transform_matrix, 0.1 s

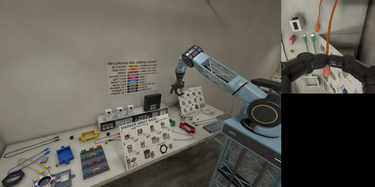R -149 -799 1052, -14 -1 -99, -7 -100 2, 0, tips 0 -13 158, 30 95 176, 0 8 160, -30 96 176. Base. Camera 896 220 1636, -44 -81 -39, -88 46 5
matrix: 0.987 -0.072 -0.143 -0.149 -0.074 -0.997 -0.006 -0.799 -0.142 0.016 -0.990 1.052; gripper: 0.000; thumb: 0.000 -0.013 0.158; index: 0.030 0.095 0.176; middle: 0.000 0.008 0.160; ring: -0.030 0.096 0.176
base: 0.000 0.000 0.000

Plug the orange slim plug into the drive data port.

matrix: 0.973 -0.201 -0.111 -0.154 -0.202 -0.979 -0.002 -0.790 -0.109 0.025 -0.994 1.115; thumb: 0.000 -0.004 0.153; middle: 0.000 -0.007 0.151; ring: -0.030 0.095 0.176
